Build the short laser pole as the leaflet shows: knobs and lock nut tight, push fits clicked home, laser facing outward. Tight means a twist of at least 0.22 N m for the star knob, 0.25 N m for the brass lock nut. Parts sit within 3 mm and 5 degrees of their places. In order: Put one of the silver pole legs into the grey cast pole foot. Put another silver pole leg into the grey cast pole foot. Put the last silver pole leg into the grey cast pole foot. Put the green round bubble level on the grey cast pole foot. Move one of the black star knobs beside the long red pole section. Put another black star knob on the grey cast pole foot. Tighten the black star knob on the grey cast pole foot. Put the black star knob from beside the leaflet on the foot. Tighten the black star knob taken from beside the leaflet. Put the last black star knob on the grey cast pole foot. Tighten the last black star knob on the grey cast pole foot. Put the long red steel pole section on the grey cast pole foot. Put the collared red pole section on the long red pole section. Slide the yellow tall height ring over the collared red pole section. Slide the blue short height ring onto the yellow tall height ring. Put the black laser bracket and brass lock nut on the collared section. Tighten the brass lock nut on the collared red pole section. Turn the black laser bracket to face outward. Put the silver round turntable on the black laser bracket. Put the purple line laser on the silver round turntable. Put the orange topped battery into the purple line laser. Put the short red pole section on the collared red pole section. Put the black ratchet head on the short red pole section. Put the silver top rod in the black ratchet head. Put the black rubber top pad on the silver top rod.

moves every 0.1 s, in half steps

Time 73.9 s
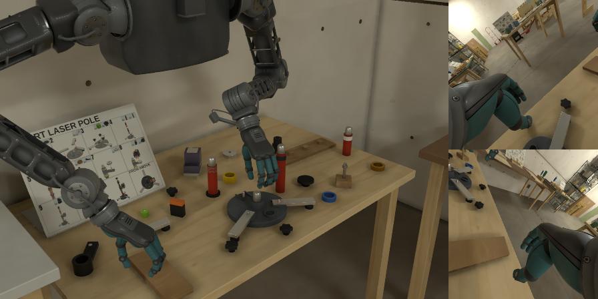C526 R449670469500600500599500484048t515515624i521578626m504578625r488579621e358562478 L514656537501600500451501587042t515480624i521424625m504423625r488421622e534615645

L399520504501508502500
L399522504500508500500
L400524506501508497500
L401526507501508497500e449510487
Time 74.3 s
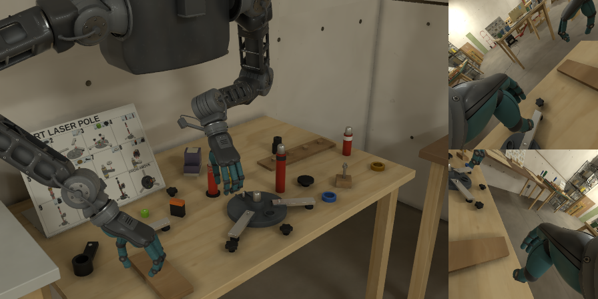C526 R449670469500600500599500484048t515515624i521578626m504578625r488579621e358562478 L492660538501600500456500590048t515484624i521422625m504422625r488421622e521619642

L401532507501508497500e452510483
L402536505502506496500e445508480
L399536504502506496500e440506476
L400534501502508496500e441506473
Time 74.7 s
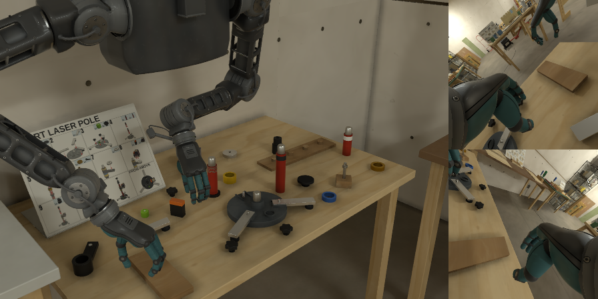C526 R449670469500600500599500484048t515515624i521578626m504578625r488579621e358562478 L470668539505600502461500592048t515484624i521422625m504422625r488421622e509620638

L401536500502508496500e442504470
L401538500502506496500e441502466
L402542502501506497500
L409544505501506497500
